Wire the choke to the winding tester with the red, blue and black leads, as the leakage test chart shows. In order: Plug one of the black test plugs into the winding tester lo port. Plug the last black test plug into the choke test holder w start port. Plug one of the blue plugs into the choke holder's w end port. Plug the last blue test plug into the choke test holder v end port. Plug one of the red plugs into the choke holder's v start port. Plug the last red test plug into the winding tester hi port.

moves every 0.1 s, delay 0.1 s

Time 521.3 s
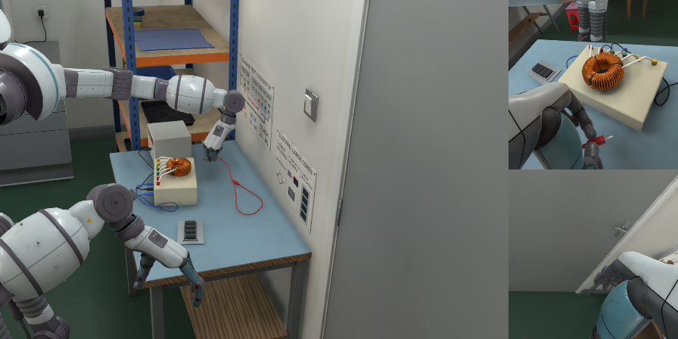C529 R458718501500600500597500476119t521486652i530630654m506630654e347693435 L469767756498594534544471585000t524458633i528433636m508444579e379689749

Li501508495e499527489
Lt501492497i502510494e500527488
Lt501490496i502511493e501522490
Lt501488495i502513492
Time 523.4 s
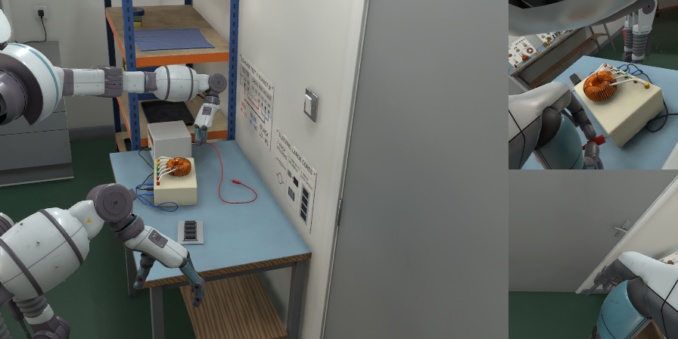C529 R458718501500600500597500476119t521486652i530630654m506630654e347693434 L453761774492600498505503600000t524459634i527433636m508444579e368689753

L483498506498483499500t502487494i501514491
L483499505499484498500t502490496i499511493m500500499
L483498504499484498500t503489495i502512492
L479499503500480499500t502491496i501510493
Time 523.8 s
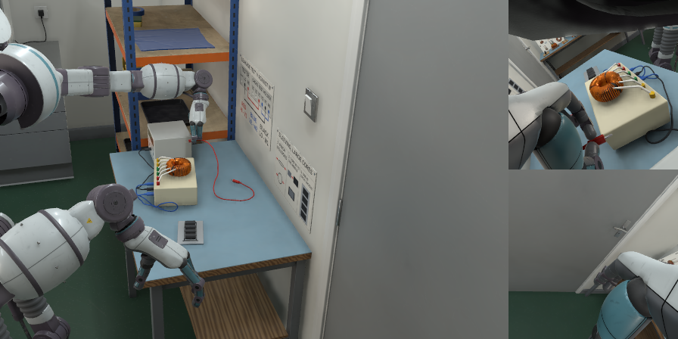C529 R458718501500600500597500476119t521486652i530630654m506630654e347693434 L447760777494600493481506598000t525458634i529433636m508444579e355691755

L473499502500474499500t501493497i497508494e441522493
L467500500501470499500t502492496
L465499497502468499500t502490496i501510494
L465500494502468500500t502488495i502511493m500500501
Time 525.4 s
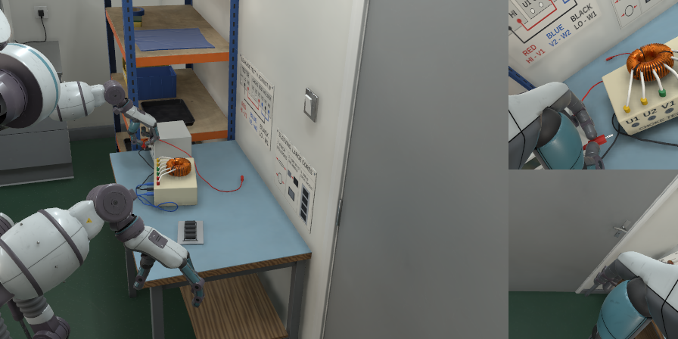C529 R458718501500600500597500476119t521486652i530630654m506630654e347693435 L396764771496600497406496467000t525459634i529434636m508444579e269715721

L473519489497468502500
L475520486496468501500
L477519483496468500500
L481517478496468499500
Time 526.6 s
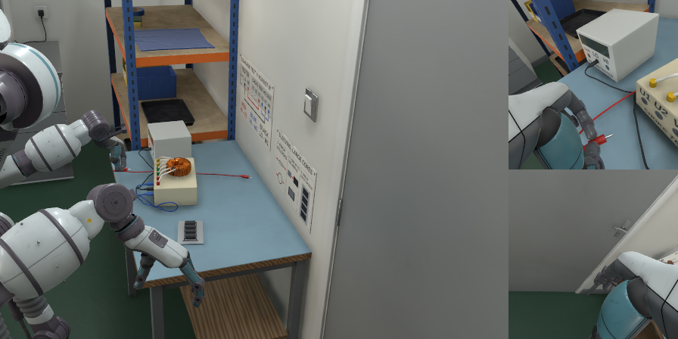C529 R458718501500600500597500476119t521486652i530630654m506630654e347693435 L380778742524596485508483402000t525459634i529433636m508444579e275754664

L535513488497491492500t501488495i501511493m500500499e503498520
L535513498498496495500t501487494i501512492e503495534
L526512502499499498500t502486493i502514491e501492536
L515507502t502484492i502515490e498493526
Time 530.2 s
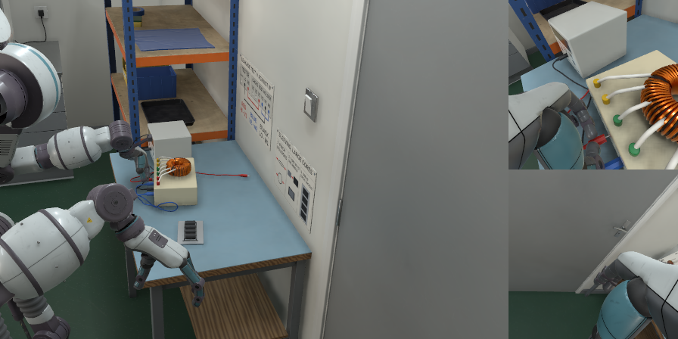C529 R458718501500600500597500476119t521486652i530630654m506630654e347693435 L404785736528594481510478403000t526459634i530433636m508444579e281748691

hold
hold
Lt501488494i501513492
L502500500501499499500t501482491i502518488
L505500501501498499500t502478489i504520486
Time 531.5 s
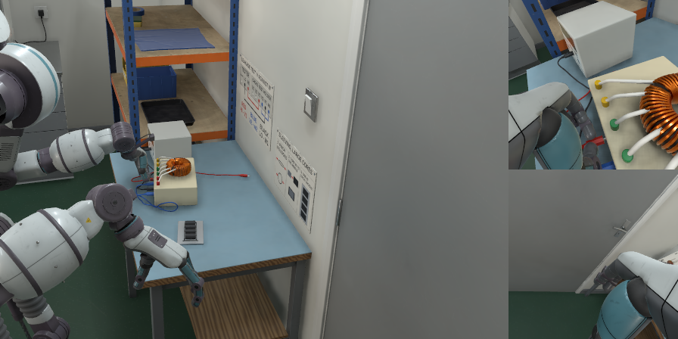C529 R458718501500600500597500476119t521486652i530630654m506630654e347693435 L406784736533593485520477405000t522458634i527433636m508444579e285751688

L505500502501499500500
L504501502500502500500
L504501502500505500500
L505500502500506499500
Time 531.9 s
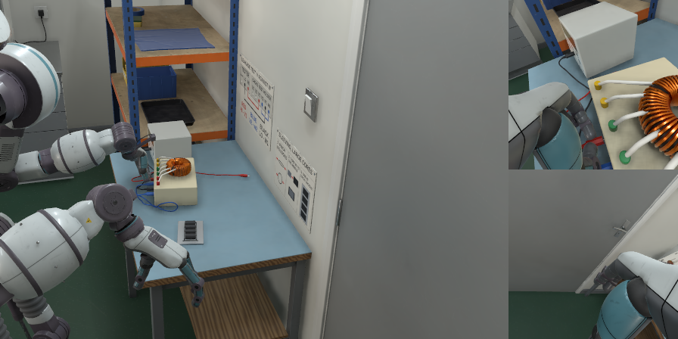C529 R458718501500600500597500476119t521486652i530630654m506630654e347693435 L407784736532593485520478405000t522458634i527433636m508444579e286752687

L505500502500506499500
L505500501500505500500
L504500501500502500500
L505500501500499500500
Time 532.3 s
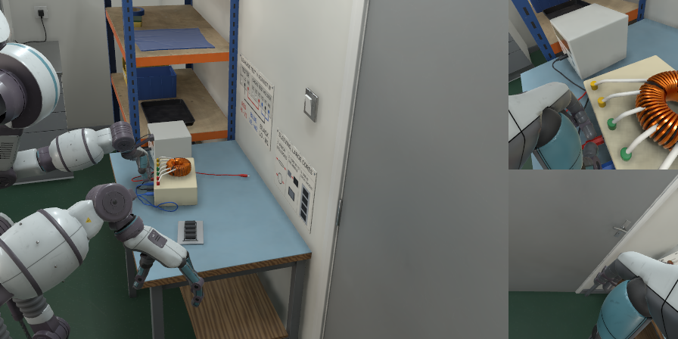C529 R458718501500600500597500476119t521486652i530630654m506630654e347693435 L407784736531593483513478403000t522458634i527433636m508444579e284750689

L504500501500498500500
hold
hold
L502500501
L501500500
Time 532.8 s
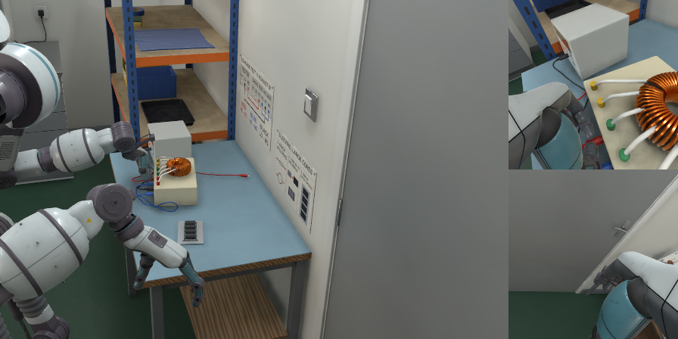C529 R458718501500600500597500476119t521486652i530630654m506630654e347693435 L407784736532593483515478404000t522458634i527433636m508444579e284751689

L500500500
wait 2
Lt506480490i504520486
Lt506484492i504517488m500500499
Lt505488495i503513491m500499498
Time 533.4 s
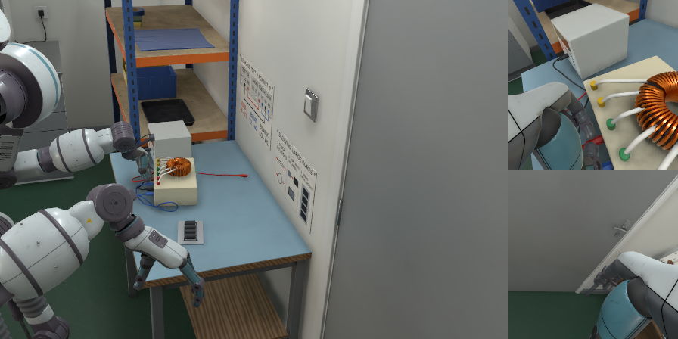C529 R458718501500600500597500476119t521486652i530630654m506630654e347693435 L407784736532593484515478404000t523458634i528433636m508444579e284751689

L500500501m500500499
Lt505485493i503515489
Lt505483492i504517488m500500501
L499500500t506480490i505520486
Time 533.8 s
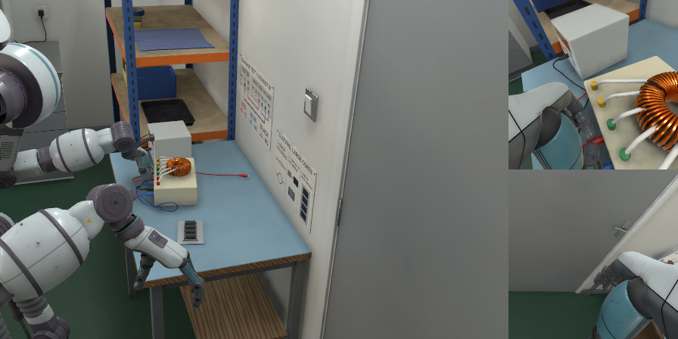C529 R458718501500600500597500476119t521486652i530630654m506630654e347693435 L407784736532593483515478404000t524458634i528433636m509444577e284751689

L499500500t505478488i504521484
L498500500
hold
hold
hold
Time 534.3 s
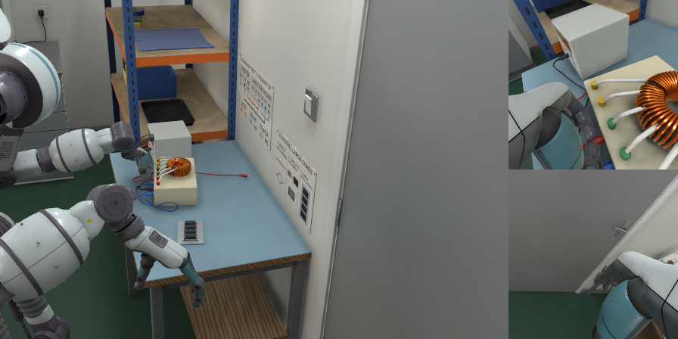C529 R458718501500600500597500476119t521486652i530630654m506630654e347693435 L407784736532593483514478404000t524458634i528433636m508444578e284751688

L500500501t502488495i502512493
Lt499500500i500501500
L500500501t500501500i500499500
hold
L497495501t501501500i500499500
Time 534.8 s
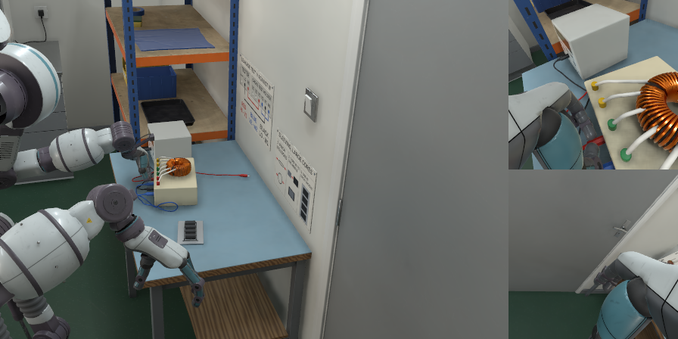C529 R458718501500600500597500476119t521486652i530630654m506630654e347693435 L407784736532593484515478404001t524460634i528433636m508444578e284751689

L494488501t501501500i500498500
L490479502t501505500i500495500m500500501
L488472502498500501500t500507500i499489499m500501506e495492511
L488462503491502506500t499507500i498489499m500502509e507488531
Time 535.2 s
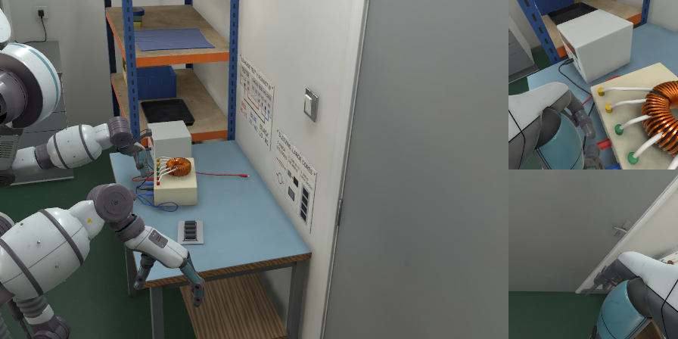C529 R458718501500600500597500476119t521486652i530630654m506630654e347693435 L404778737532593484515478404006t525463634i527429636m508444579e282750689

L490454502483505512500t500502499m500502509e523486550
L497454503482507513500m500500507
L503461504486506512500t500497500m500500505e531483552
L507465504489506510500m500500504e518462563
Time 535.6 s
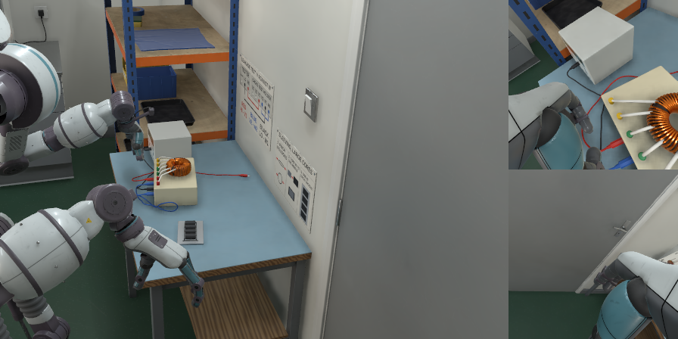C529 R458718501500600500597500476119t521486652i530630654m506630654e347693434 L400761737518592465513462408013t525466633i526419635m508446590e289745704

L511466505490506510500e511441575
L525469510490506509500e523435577
L542474515492506507500e542445566
L557485519497505505500e555459552
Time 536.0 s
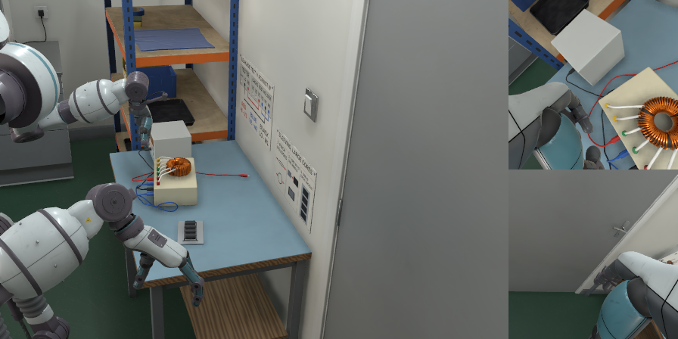C529 R458717501500600500597500476119t521486652i530630654m506630654e347693435 L407748739503588453512453413012t524465634i526419635m508446593e297726730

L566493521503503503500e560468540
L568498522510502501500
L567498524516502500500
L565501526519502500500
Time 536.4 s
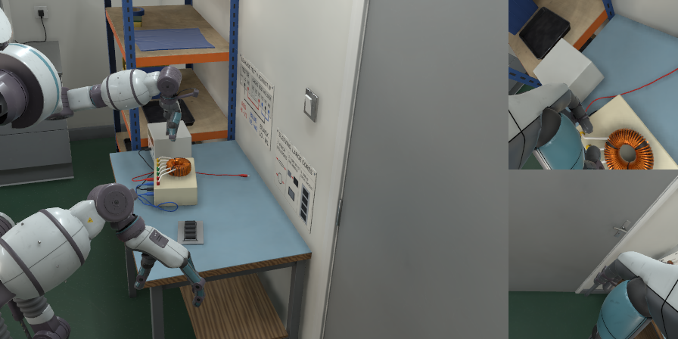C529 R459718501500600500597500476119t521486652i530630654m506630654e347693435 L433746747497591459510459409011t524465634i526419635m508446593e321711747

L565502527517501499500e557463520
L565504528512501497500e552464515
L564508530507501495500e547468510
L560519530504501493500e542475505
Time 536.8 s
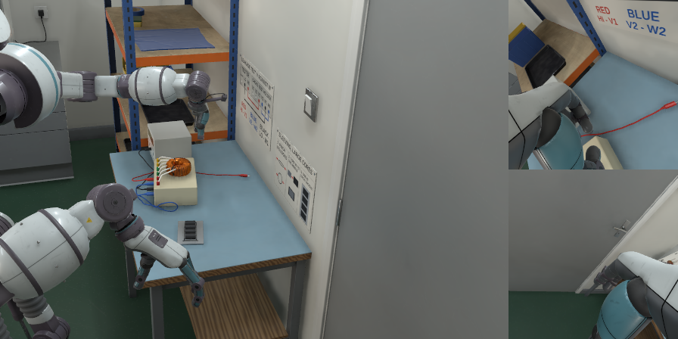C529 R458718501500600500597500476119t521486652i530630654m506630654e347693435 L459747758497597477507477403011t524465634i526419635m508446593e345696755

L554531528502500491500
L544544522501500488500
L534553516501499487500
L522555510501499487500
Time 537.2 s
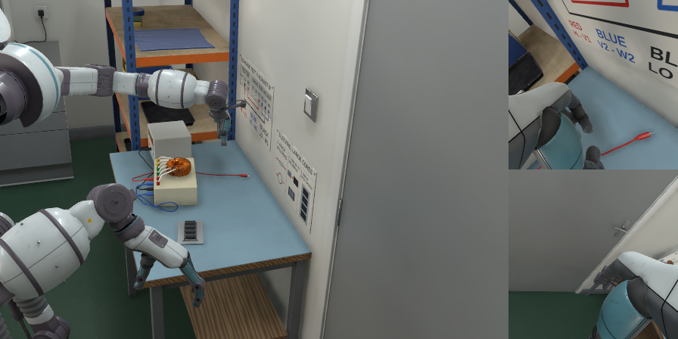C529 R458718501500600500597500476119t521486652i530630654m506630654e347693435 L480761768507597478504478403011t524465634i526419635m508446593e361689755

L515547505501498489500e499531488
L509536502501499492500e498522491
L506525500501499495500
L503513500
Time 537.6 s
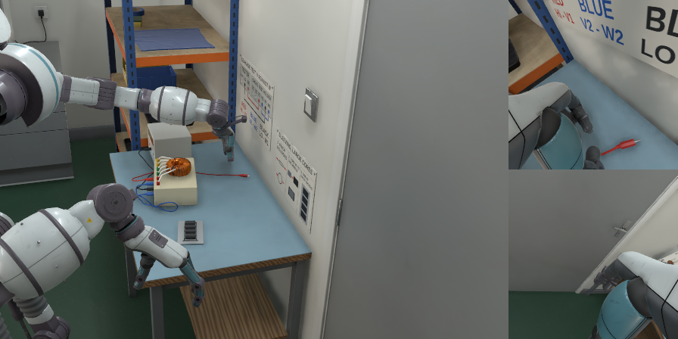C529 R458718501500600500597500476119t521486652i530630654m506630654e347693435 L487777770519596478503477403011t524465634i526419635m508446593e363700750

hold
hold
hold
hold
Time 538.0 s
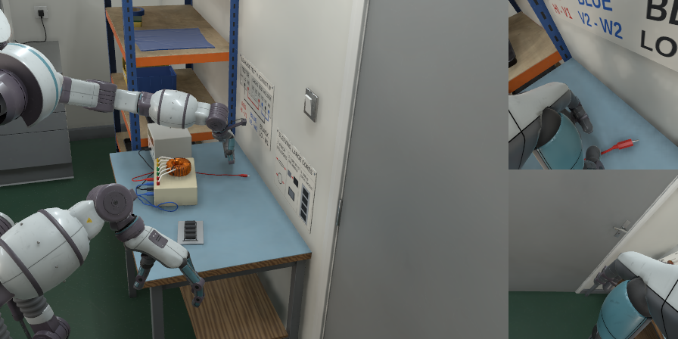C529 R458718501500600500597500476119t521486652i530630654m506630654e347693435 L487779770520596479503478403011t524465634i526419635m508446593e363702749

L507506498502500498500
L515512498505500495500
L522522496509501489500
L525527496513502486500
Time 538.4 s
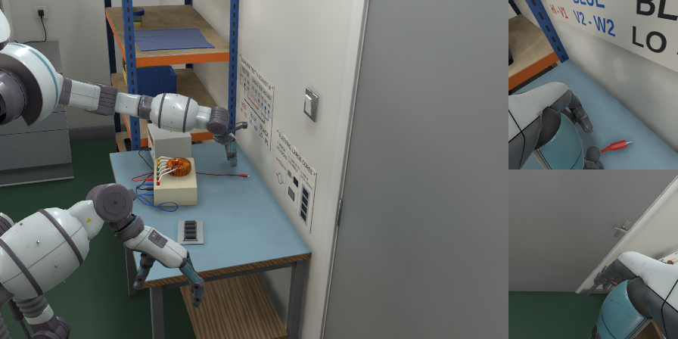C529 R458718501500600500597500476119t521486652i530630654m506630654e347693435 L491783770524595483502482402011t524465634i526419635m508446593e364705747

L519530495511502488500
L511526497506501493500
L504519499
L501513500
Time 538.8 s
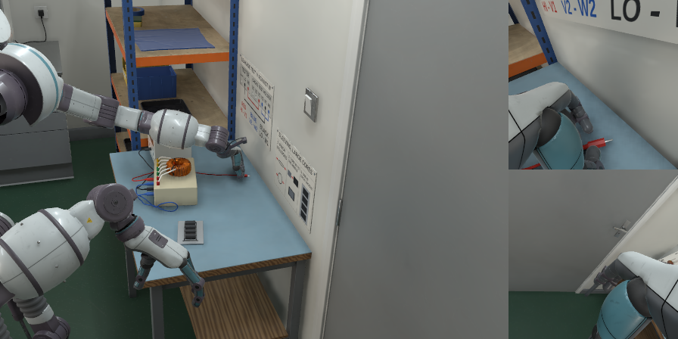C529 R458718501500600500597500476119t521486652i530630654m506630654e347693435 L499793768537593492498492400011t524465634i526419635m508446593e365715742

L500506500
hold
hold
hold
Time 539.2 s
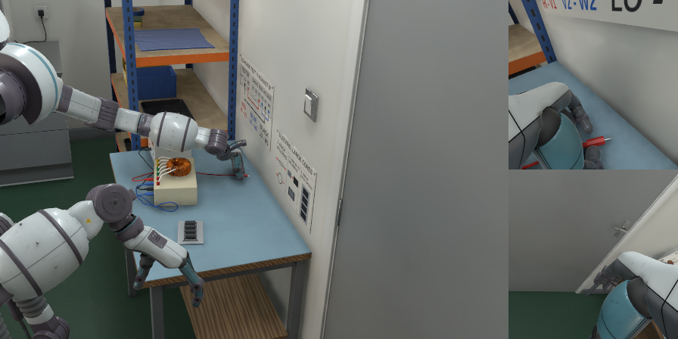C529 R458718501500600500597500476119t521486652i530630654m506630654e347693435 L499794769538592493498494400011t524465634i526420634m508446593e365716740

Li500499502
Lt500498500i500502502
Lt500496499i500503501
Lt500496500i500504501
Lt500497500i500504501
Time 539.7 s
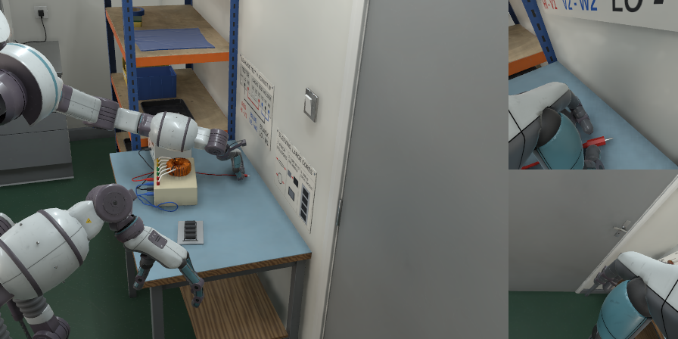C529 R458718501500600500597500476119t521486652i530630654m506630654e347693435 L498794769538592494498494400009t524463633i526421635m508446593e365716740

Lt500497500i500504501
Li501504501
Lt500497500i501504501
L501505498t500501500i500504501
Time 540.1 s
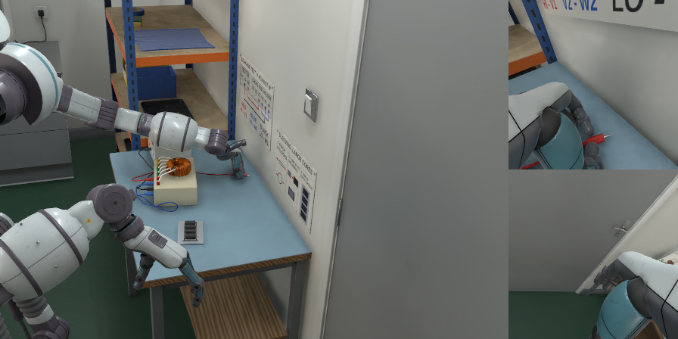C529 R458718501500600500597500476119t521486652i530630654m506630654e347693435 L498794769538592494498494400003t524459633i527425635m508446593e365716740

Lt500502500i500504501
Li500505500
Li500505500
Lt500496499i500502499
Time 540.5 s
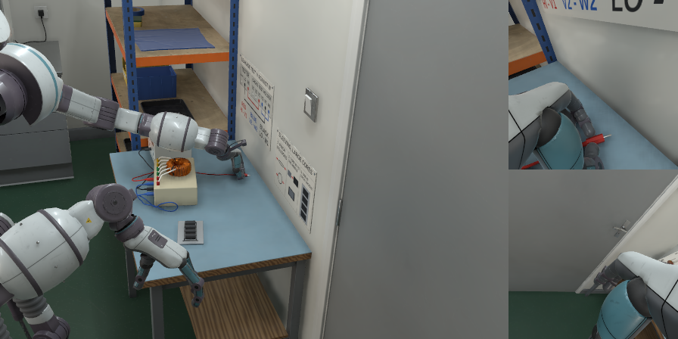C529 R458718501500600500597500476119t521486652i530630654m506630654e347693435 L499794769538592493498494400002t524460633i527430635m508446593e365716740

Lt501490497i501505497m500500497
L500503498t501485494i502510494m500501496
L500498499t501485493i502512493m500500496e499496503
L500491500i503513493m500500496e499493505
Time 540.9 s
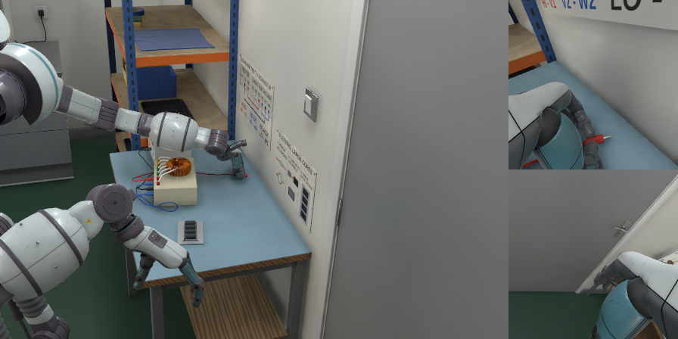C529 R458718501500600500597500476119t521486652i530630654m506630654e347693435 L499795768537592493498493400000t524457632i527431634m509446590e365717740

L501481500t501488495i502512494m500500496e498489507
L501471500t501492497i501508496m500500496e497485509
L499461500499499501500t501494498i498506498m500500496e497479513
L498452499497499502500i501506497m500500496e498474515
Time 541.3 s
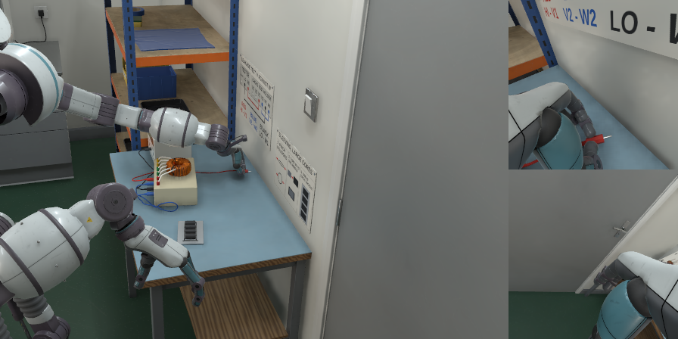C529 R458717501500600500597500476119t521486652i530630654m506630654e347693435 L499788768538592493498493400000t524457633i527431635m509446585e364713743

L494445501494498504500t502493497m500500496e497469517
L486446503491497506500t502492496i502508495m500499497e494467517
L472458506490497508500t502490495i502509494m500499498
L460469507489497508500t502488494i502511493m500498498
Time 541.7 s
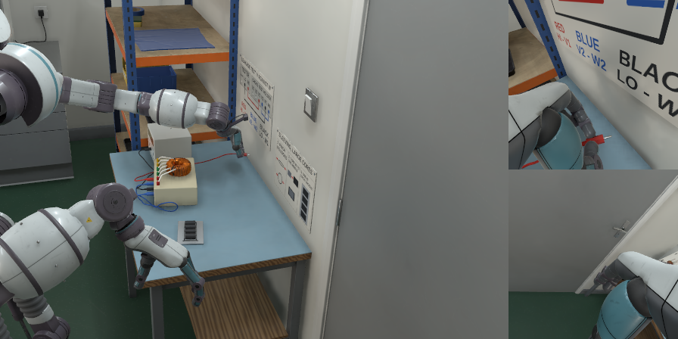C529 R458718501500600500597500476119t521486652i530630654m506630654e347693435 L496768768534593488502486401000t524457633i527431635m509446580e363701750

L451479510488496508500t502486494i502513493m500499499
L446485512488496507500t502486493i503513492
L444491515490496506500
L443495516492496505500e459514496
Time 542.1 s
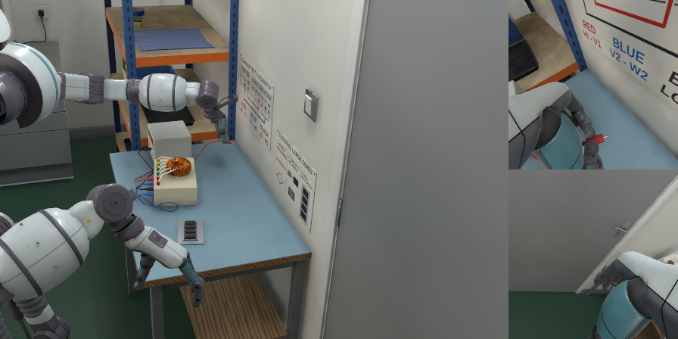C529 R458718501500600501597500476119t521486652i530630654m506630654e347693434 L478757772526593476509473404000t524456633i528431635m509444579e350698753

L442498513496495504500e456514494
L440500510499495503500e452515491
L439501504501494502500e450516488
L440501499502494501500e449516485
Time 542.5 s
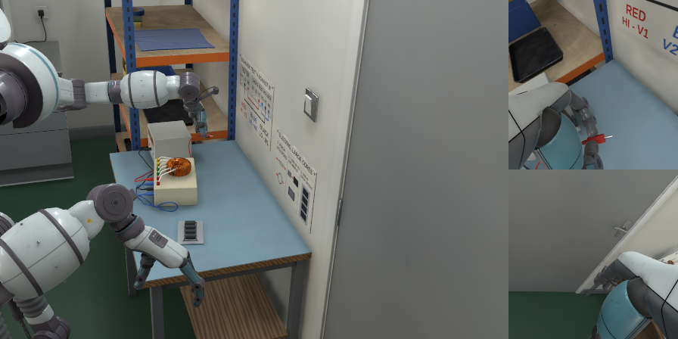C529 R458718501500600500597500476119t521486652i530630654m506630654e347693435 L455756778524593472517467407000t524456633i532431635m509444579e332704751

L440502493503494501500e447515482
L440502489503494501500e446512480
L441501486503493501500e446510478
L441502484504493501500e446509475
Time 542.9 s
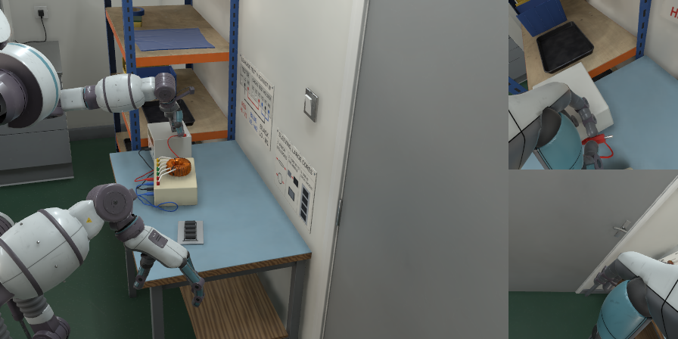C529 R458717501500600500597500476119t521486652i530630654m506630654e347693435 L431756777526594477525471408000t524456633i532431635m509444579e310711745

L441502482507493500500t503486493i498513492e445507471
L441501482511493499500e443505467
L440504483514494499500e441500464
L443503485517495498500e442498460
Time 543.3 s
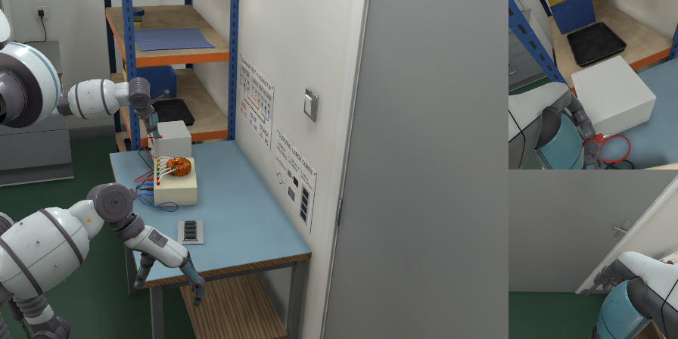C529 R458718501500600500597500476119t521486652i530630654m506630654e347693435 L407756772529595490533480408000t525456633i527431635m509444579e287714735

L447505491517497498500e445494460
L451510498516498499500e451493461
L465516512514499499500e466496470
L480523525513500499500e483502480
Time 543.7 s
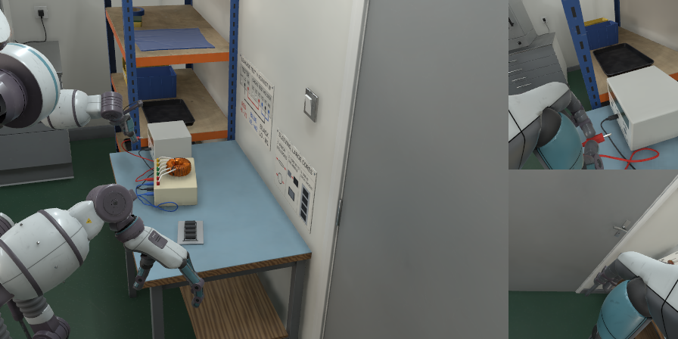C529 R458718501500600500597500476119t521486652i530630654m506630654e347693435 L386758770532594513538500407000t525456633i527431635m509444579e264712720

L497532532510500499500e502511492
L507540531507500499500e512516499
L514542522504500499500e517520501
L514540513e517519501
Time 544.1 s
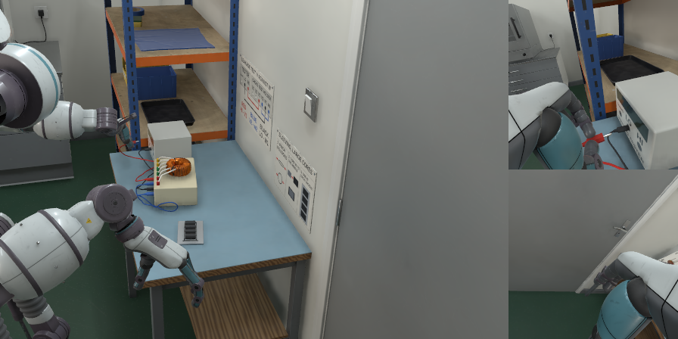C529 R458718501500600500597500476119t521486652i530630654m506630654e347693435 L383770782534590526538512408000t525456633i527431635m509444579e262715715

L512532506e514516500
L508522502e510512499
L504512500e506507499
Lt502490496i502510494e502502500
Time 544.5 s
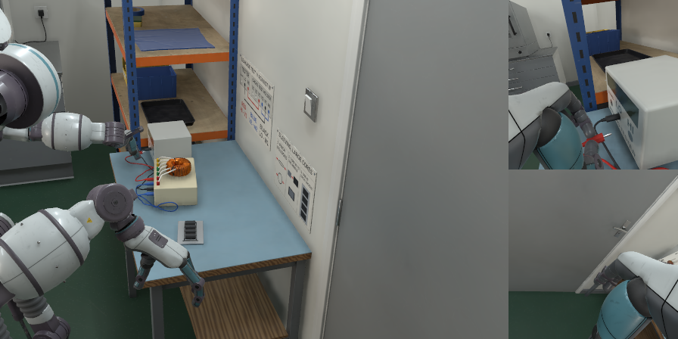C529 R458718501500600500597500476119t521486652i530630654m506630654e347693434 L387783785534590527538514408000t525456633i527431635m509444579e268721715

Lt502494497i501507496m500500499
L500500500t502495498i501506497
hold
hold
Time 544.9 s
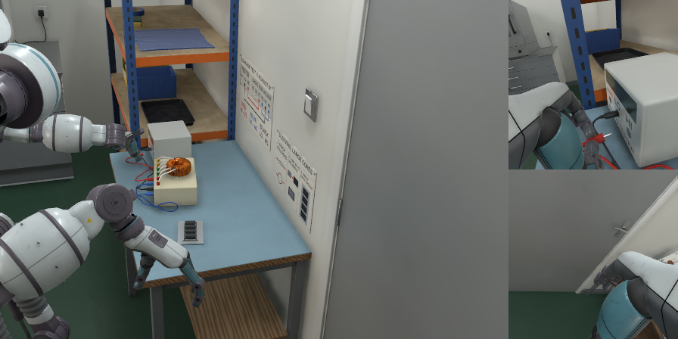C529 R458718501500600500597500476119t521486652i530630654m506630654e347693434 L388784785534590528538514408000t525457633i527431635m509444578e269721715

L504500502500501502500
L509500504499503504500
L512501505498503505500
L510501505498503506500
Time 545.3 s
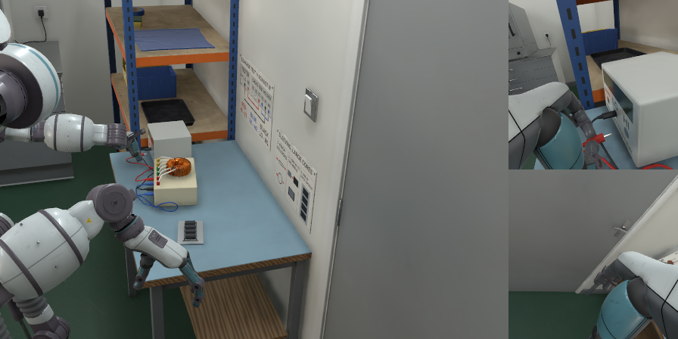C529 R458718501500600500597500476119t521486652i530630654m506630654e347693434 L389784786533591527536514408000t525457633i527431635m509444578e271721717

L508501504498502505500
L506500502499502503500
hold
L501500500
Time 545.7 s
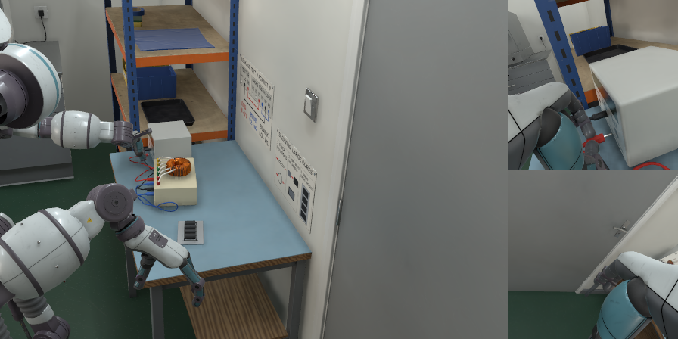C529 R458718501500600500597500476119t521486652i530630654m506630654e347693434 L393785787527593524532514406000t526457633i527431635m509444578e275720722

hold
hold
hold
L501500501
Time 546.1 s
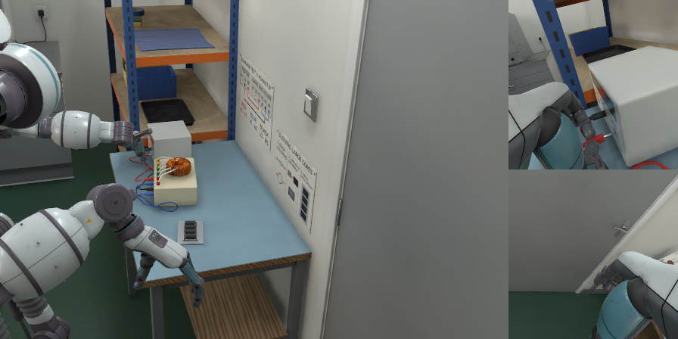C529 R458718501500600500597500476119t521486652i530630654m506630654e347693434 L393785787527593524531515406000t526457633i527431635m509444578e275720722

L502500501
L502500502
L502501501
L503501501
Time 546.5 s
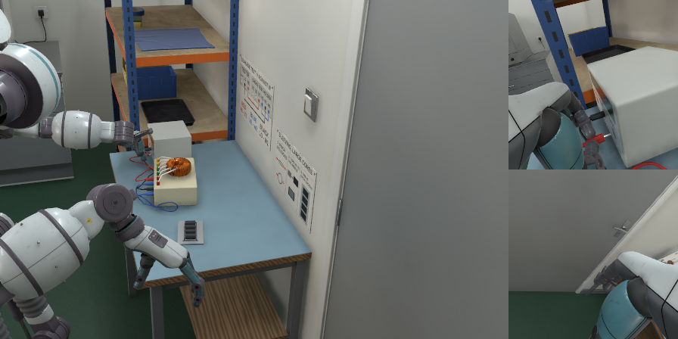C529 R458718501500600500597500476119t521486652i530630654m506630654e347693434 L393785788527593524531515406000t526457633i527431635m509444578e276720723

L503500501t500495498i501506496m500500501e503497505
L503500501e503498504
Lt500494498i501507496
L499500500t501492497i502509495
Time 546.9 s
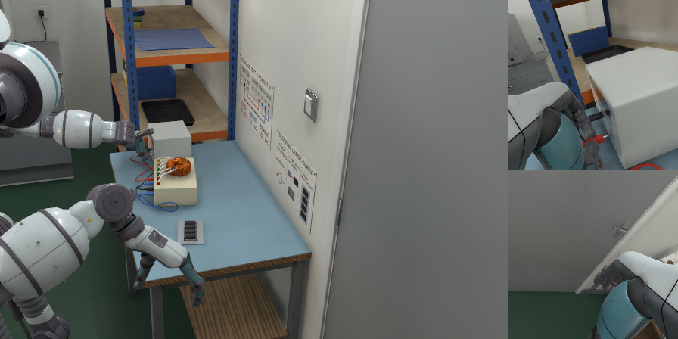C529 R458717501500600500597500476119t521486652i530630654m506630654e347693435 L394785788527593524531515406000t525457633i527431635m509444578e277719724

R501498500 L500499500
Lt501491496i502510494
hold
Lt501491497
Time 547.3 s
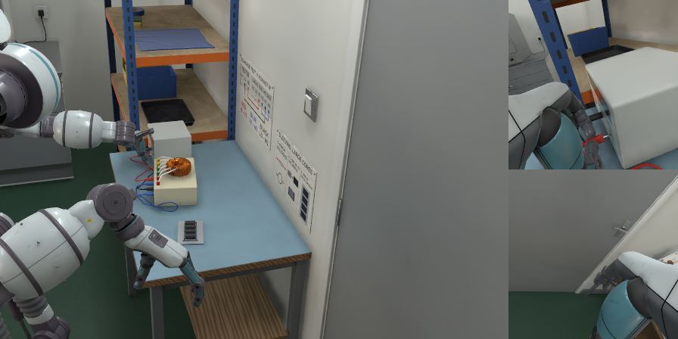C529 R458718501500600500597500476119t521486652i530630654m506630654e347693435 L394785788527593524531515406000t525457633i527431635m509444579e277720724

hold
Lt501493498i502508496m500500499
L498500499t501494498
L496500498500500501500
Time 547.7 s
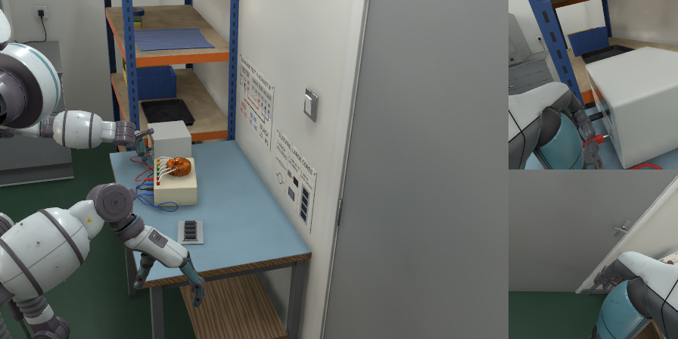C529 R458718501500600500597500476119t521486652i530630654m506630654e347693435 L394785788527593524531515406000t525456633i527431635m509444578e277720723

L495499496499500503500
L496498496498499504500
L498498497
hold
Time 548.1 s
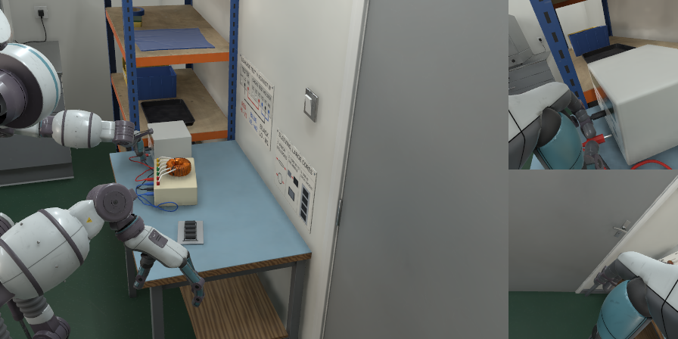C529 R458718501500600500597500476119t521486652i530630654m506630654e347693435 L392784787524594523531515406000t525457633i528431636m509444578e276719724

hold
hold
L500500501501500499500
L500500501501500497500
L500500501501500497500
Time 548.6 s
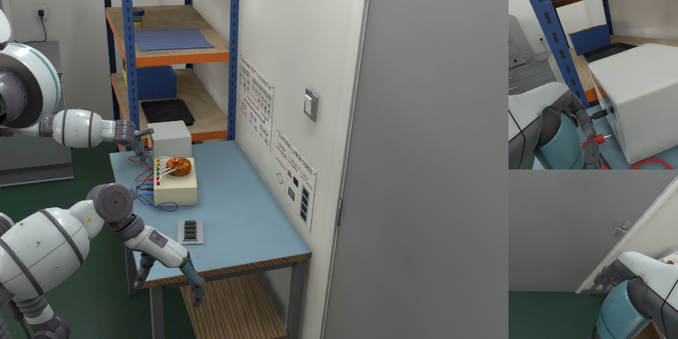C529 R458718501500600500597500476119t521486652i530630654m506630654e347693435 L392784787524594523532515406000t525457633i528431636m509444578e276719724

L501499501501500497500
hold
hold
hold
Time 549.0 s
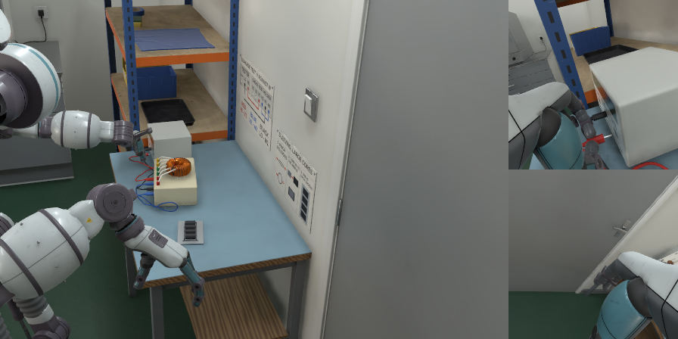C529 R458718501500600500597500476119t521486652i530630654m506630654e347693435 L393784787527593524532514406000t525457633i528431636m509444578e275720722

L501500501
L502500502
L503500502
L504501502
L503501501
